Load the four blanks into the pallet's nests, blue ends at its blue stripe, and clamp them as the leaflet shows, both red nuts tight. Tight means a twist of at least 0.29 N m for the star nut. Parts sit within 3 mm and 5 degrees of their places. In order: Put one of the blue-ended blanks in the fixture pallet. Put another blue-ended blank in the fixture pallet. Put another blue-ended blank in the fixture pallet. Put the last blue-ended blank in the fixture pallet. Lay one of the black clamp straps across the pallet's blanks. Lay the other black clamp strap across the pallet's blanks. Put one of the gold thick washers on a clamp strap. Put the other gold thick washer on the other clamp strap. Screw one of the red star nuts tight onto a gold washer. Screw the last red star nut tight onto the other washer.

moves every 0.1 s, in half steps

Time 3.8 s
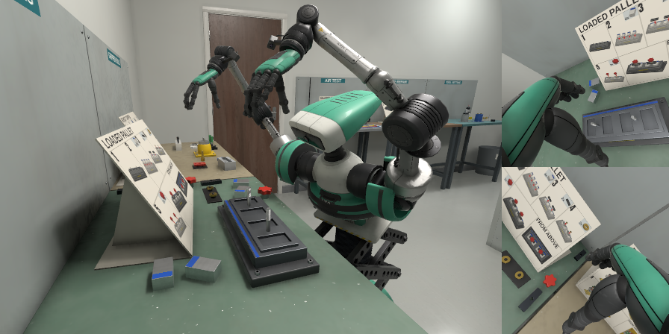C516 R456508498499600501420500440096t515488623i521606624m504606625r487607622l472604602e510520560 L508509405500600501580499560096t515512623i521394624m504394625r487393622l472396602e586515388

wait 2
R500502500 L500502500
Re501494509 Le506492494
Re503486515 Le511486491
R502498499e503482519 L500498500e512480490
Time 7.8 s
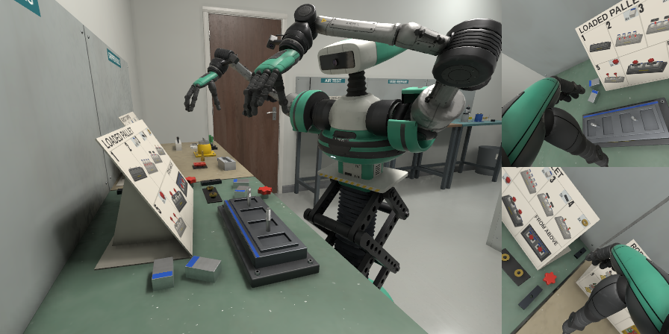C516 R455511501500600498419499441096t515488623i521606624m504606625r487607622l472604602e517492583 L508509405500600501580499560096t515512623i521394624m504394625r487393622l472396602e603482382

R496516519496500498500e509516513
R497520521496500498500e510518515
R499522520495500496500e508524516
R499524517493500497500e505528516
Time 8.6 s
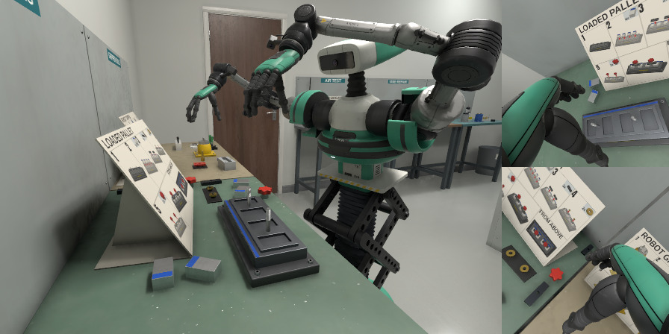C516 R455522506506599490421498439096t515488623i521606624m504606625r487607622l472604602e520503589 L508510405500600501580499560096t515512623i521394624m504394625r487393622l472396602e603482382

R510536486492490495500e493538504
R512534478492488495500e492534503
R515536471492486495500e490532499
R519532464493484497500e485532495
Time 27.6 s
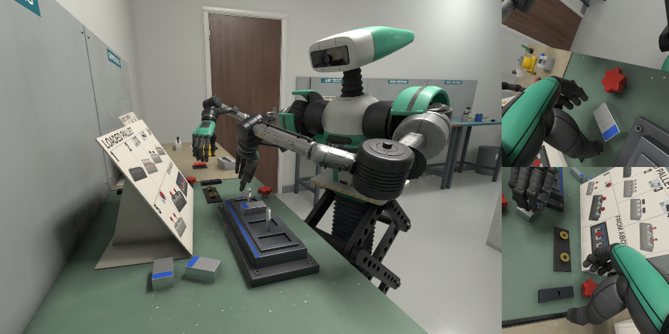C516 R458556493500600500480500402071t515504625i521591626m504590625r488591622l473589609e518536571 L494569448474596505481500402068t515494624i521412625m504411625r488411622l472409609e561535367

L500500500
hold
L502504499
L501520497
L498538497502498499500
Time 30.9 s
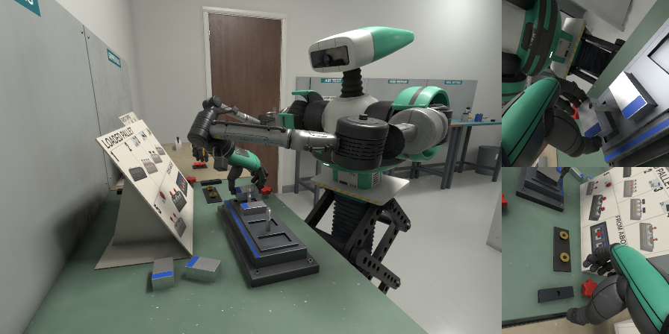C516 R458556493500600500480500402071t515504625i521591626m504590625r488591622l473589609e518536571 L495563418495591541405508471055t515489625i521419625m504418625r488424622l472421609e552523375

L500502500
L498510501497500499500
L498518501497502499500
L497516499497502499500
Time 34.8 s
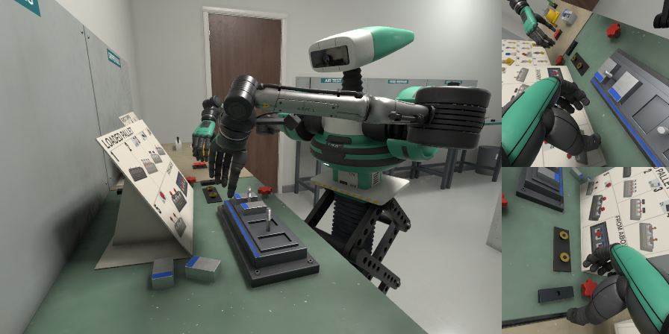C516 R458556493500600500480500402071t515504625i521591626m504590625r488591622l473589609e518536571 L486551385485599497523500403049t515485625i521421625m504421625r488420622l472418609e578509353

L472506439503404493500e544478483
L471508440504404495500e530474490
L466512441504404495500e518470498
L459514441505404497500e504466507
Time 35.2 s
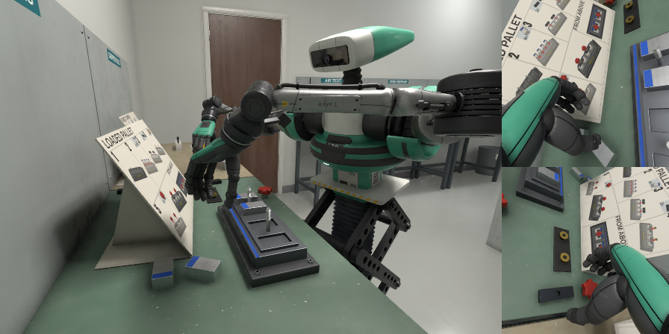C516 R458556493500600500480500402071t515504625i521591626m504590625r488591622l473589609e518536571 L480553372494600492580500440049t515485625i521421625m504421625r488420622l472418609e584504351

L452520441503404498500e487466516
L442526444502404499500e462464530
L434536450502406499500e437468546
L424542464498424501500
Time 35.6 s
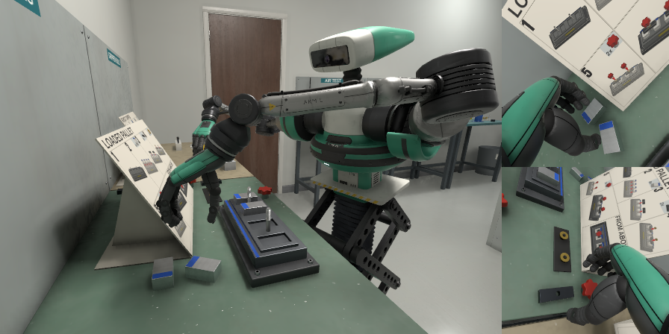C516 R458556493499600500480500402071t515504625i521591626m504590625r488591622l473589609e518536571 L469558361501600495600499504049t515485625i521421625m504421625r488420622l472418609e577498356

L420548480497454502500
L433548496497480502500
L458542506
L481530508
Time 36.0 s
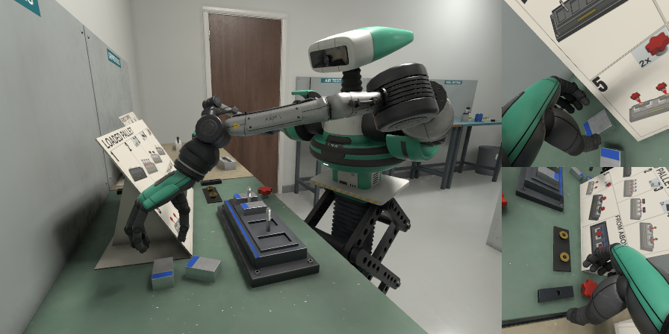C516 R458556493500600500481500402071t515504625i521591626m504590625r488591622l473589609e518536571 L456567359502600495597500525049t515485625i521421625m504421625r488420622l472418609e563503365

L494514506497500499500
hold
hold
hold
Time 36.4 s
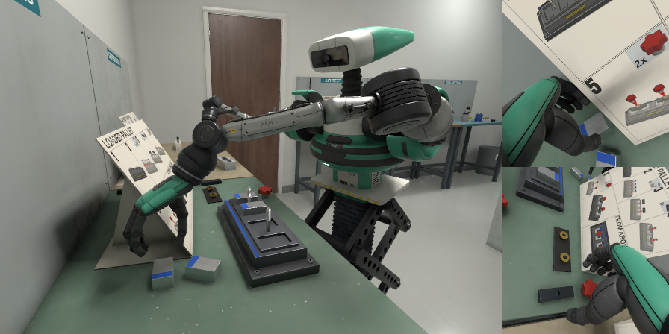C516 R458556493499600500480500402071t515504625i521591626m504590625r488591622l473589609e518536571 L455569360502600494597500525049t515485625i521421625m504421625r488420622l472418609e562504366

L499520498500498500500
L499540498498496501500
L497548499
L498538501
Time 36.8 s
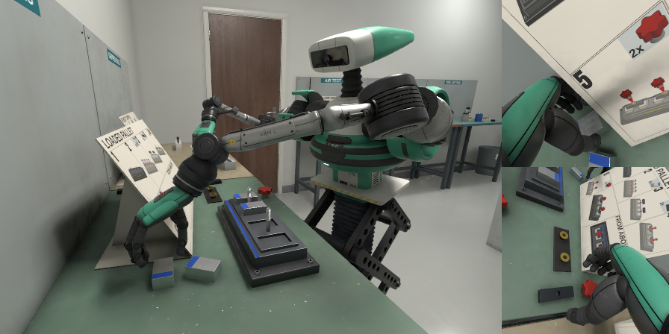C516 R458556493500600500480500402071t515504625i521591626m504590625r488591622l473589609e518536571 L455575359502600493596500527049t515485625i521421625m504421625r488420622l472418609e561507366

L500526500e498522497
L503518501t500497500i500503500m500503500r500503500l500504500
Lt500491500i500508500m500509500r500509500l500509500
L500502500t500498500i500503500m500502500r500506500l500506500
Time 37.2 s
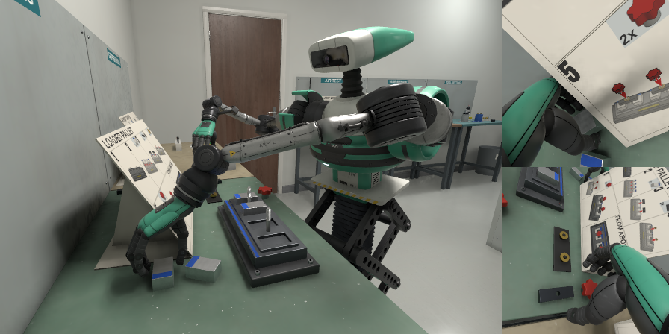C516 R458556493500600500480500402071t515504625i521591626m504590625r488591622l473589609e518536571 L455580359502600493596500527043t515482625i521424625m504424625r488423622l472422609e561510366

Lt501492499i500504500m500502500r500506500l500505500
Lt500498500i500502500m500502500r500502500
Lt500496500i500505500m500505500r500505500l500505500
Lt500502500i500505500m500505500
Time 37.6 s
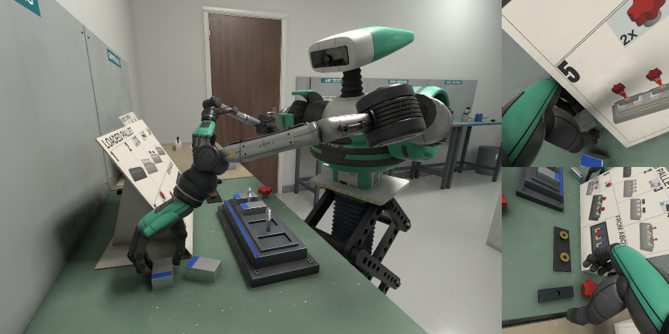C516 R458556493500600500480500402071t515504625i521591626m504590625r488591622l473589609e518536571 L455580359502600493596500527035t515478625i521428625m504428626r488429622l472428609e561510366

Lt500498500i500501500m500501500r500505500l500504500
Lt501488497i500504499m500501499r500502499
Lt502478494i500507498m500503498r500502499
L502496499t502476493i500511497m500505498r500504499
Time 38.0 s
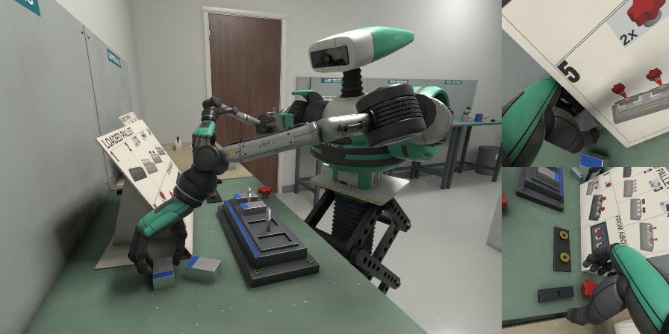C516 R458556493500600500480500402071t515504625i521591626m504590625r488591622l473589609e518536571 L455580359502600493596500527032t516476624i521429625m504429625r487431622l472431609e561510366

L505476490t501479494i500513497
L513450484i500514496m500507498l500501500
L540428495t500480494r501505499
L566418517i499513497e565430465
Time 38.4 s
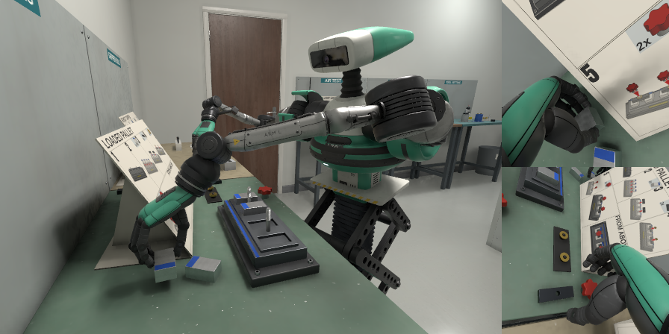C516 R458556493500600500480500402071t515504625i521591626m504590625r488591622l473589609e518536571 L458572358502600493596500527031t516476624i521430625m504430625r487432622l472432609e565505363

Re500498500 L586424544e576424467
L592438569502504499500e580434472
L590458575502522499500e579460470
L580468567502544499500e573484469
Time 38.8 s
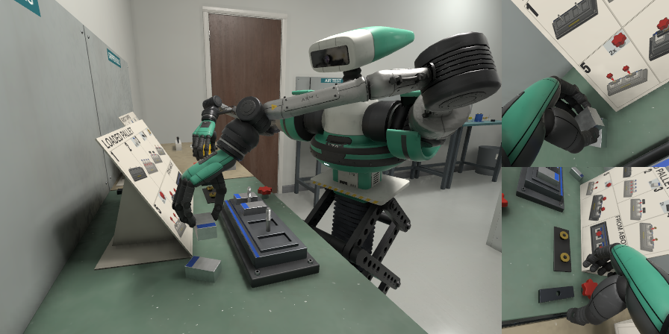C516 R458556493500600500481500402071t515504625i521591626m504590625r488591622l473589609e518536571 L476559369500600493598501521031t516476624i520430625m504430625r488432622l472432609e581492356

L569478555498562501500t499479494m500505499e571508466
L562484548498574504500e565522467
L558488541499578506500
L556490538500578507500
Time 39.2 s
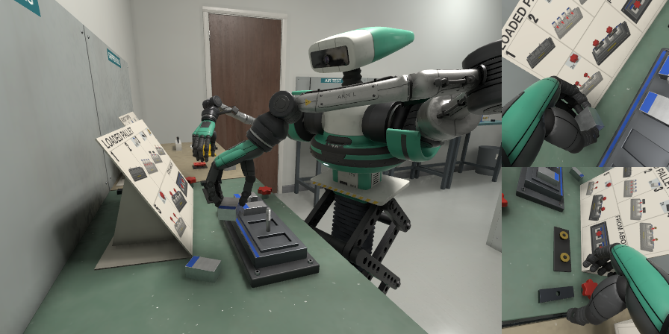C516 R458556493500600500481500402071t515504625i521591626m504590625r488591622l473589609e518536571 L489555380494600492596504473031t516476624i520430625m504430625r488432622l472432609e595496349

L553494534501578509500
L554500532501578509500
L557506529503580508500e526548485
L559514524504578507500
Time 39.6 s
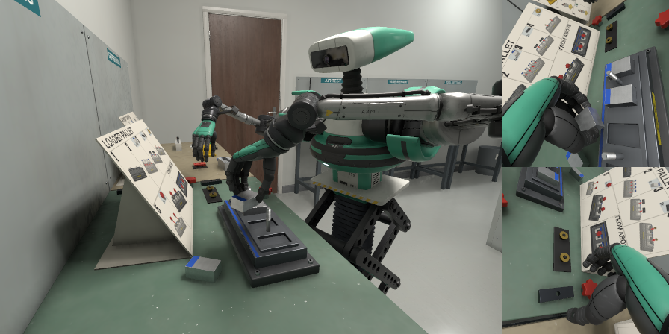C516 R458556493500600500480500402071t515504625i521591626m504590625r488591622l473589609e518536571 L500555387485599498567509427031t516476624i520430625m504430625r488432622l472432609e603506345

L551526512503570505500
L543538500504558502500t498479494
L527540490503540501500
L512534485502520499500
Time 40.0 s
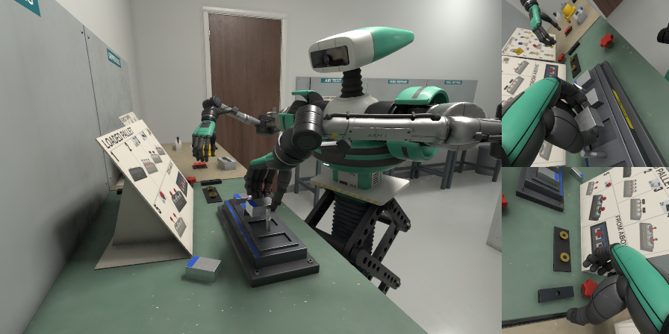C516 R458556493500600500480500402071t515504625i521591626m504590625r488591622l473589609e518536571 L509561388483598507532513406031t515476624i520430625m504430625r488432622l472432609e604515344

L502520489500508500500
hold
hold
hold
